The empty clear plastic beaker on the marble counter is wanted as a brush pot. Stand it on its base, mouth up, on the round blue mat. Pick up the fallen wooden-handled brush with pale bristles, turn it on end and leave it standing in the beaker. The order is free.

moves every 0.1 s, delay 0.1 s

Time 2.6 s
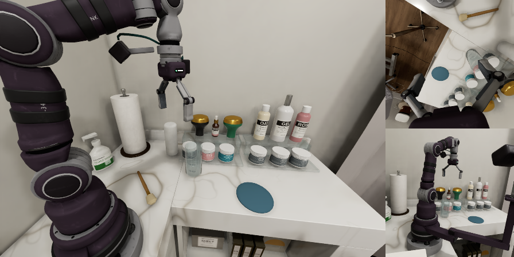C525 R489525321500600500438500579092e451493296

hold
R501504505501500499500
R504511512503499496500
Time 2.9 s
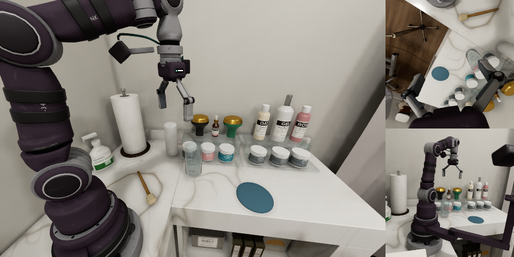C525 R489526321500600500438500579092e451493296

R506515518505499495500
R507516519505499494500
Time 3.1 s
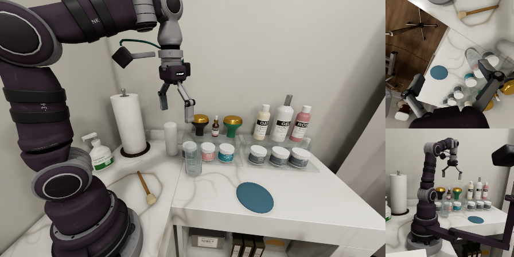C525 R490527323502600502438500578092e451493296

R506516519505499494500
R505515518505499494500
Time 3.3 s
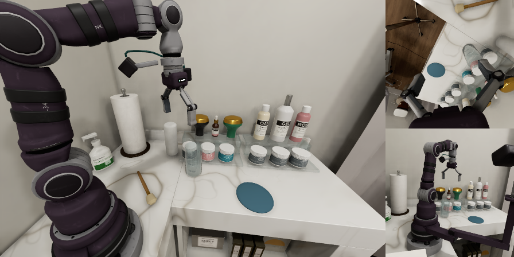C525 R491531328507600505437500578092e451493297

R505516519505499495500
R507522527507498493500
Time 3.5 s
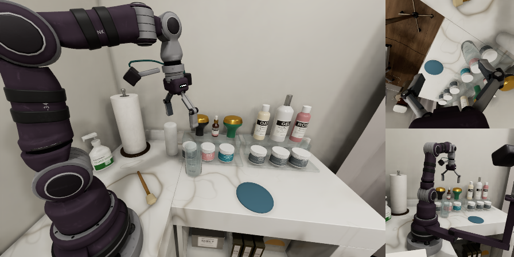C525 R492534331510599508437500578092e451493297

R510531535509497490500
R512537540511497488500
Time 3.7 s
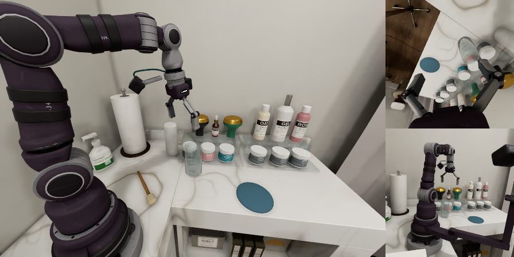C525 R494539336515598513436500577092e451494298

R512540541512497487500
R511541540512497487500
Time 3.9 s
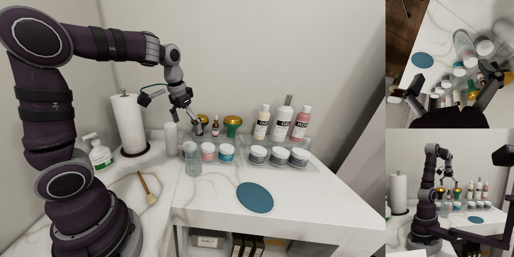C525 R496546344522596520434500575092e453494300

R511541537512498487500
R509537533511498488500
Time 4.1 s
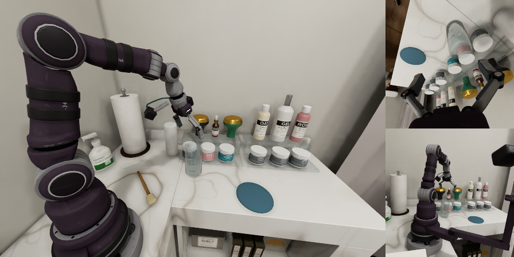C525 R498553350529592526433500574092e455495303

R507532528509498490500
R506525521507498492500e507507518
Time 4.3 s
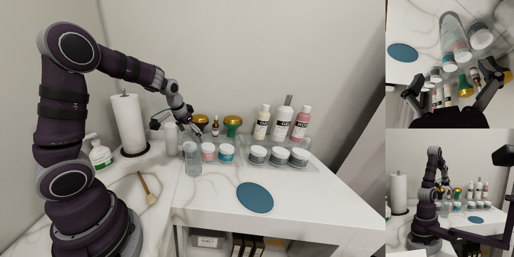C525 R499559356535588532432500574092e457496306

R504519516505498494500
R503511509
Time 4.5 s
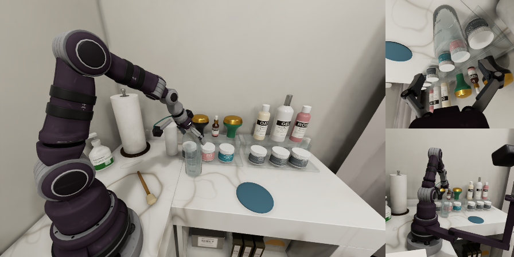C525 R500563359538586535431500573092e458498309

hold
hold
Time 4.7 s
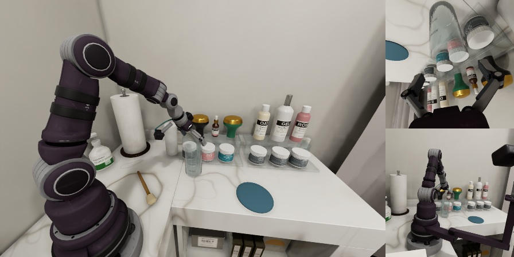C525 R501564360538585536431500573092e458498310

hold
R500509501
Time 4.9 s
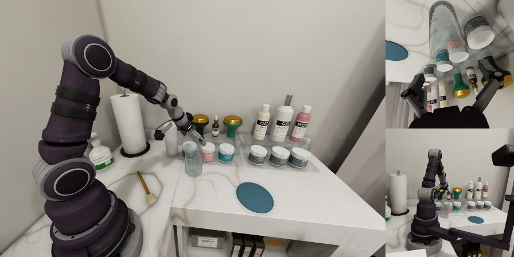C525 R501564360539585536431500573092e459498310

R500518502500500500496
R500525501
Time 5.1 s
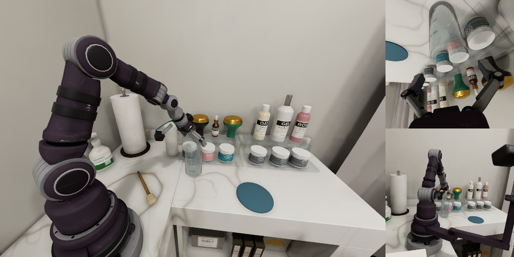C525 R501566360539585536431500573092e459498311

R500526501500500500493
R499523500
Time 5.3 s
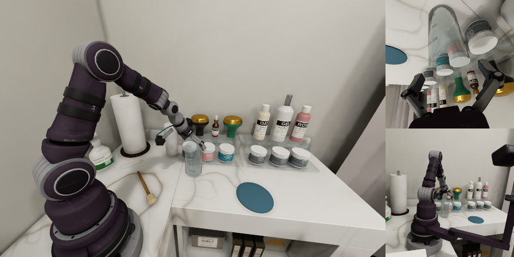C525 R501570360539585536431500573091e460500313

R499519500
hold
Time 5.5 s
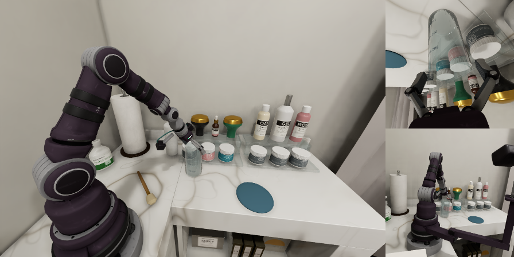C525 R501574360539585536431500573085e462501315

R500505500
hold
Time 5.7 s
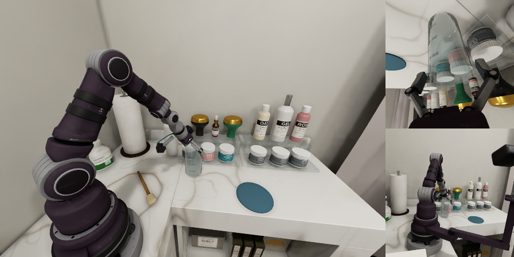C525 R501576360539585536431500573085e463502316

R500501500500500500460
R500500500500500500460
R500500500500500500460
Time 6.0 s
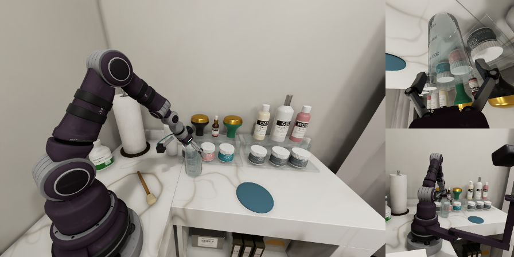C525 R501576360539585536431500573085e463502316

R500500500500500500460
R500500500500500500460
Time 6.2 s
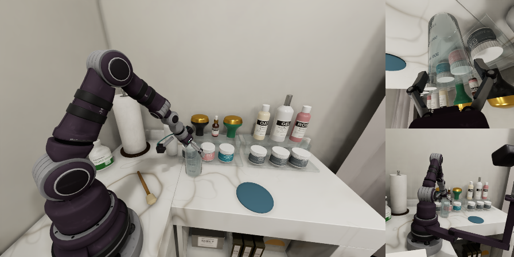C525 R501576360539585536431500573075e463502316

R500500500500500500460
R500500500500500500490
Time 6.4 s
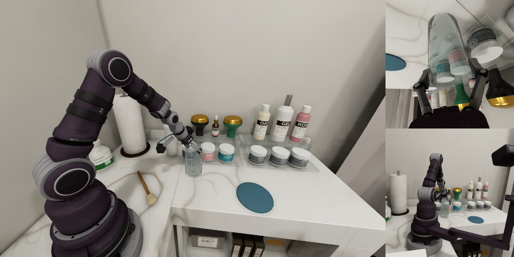C525 R501576360539585536431500573067e463502316

R500500500500500500490
R500498500500500500490
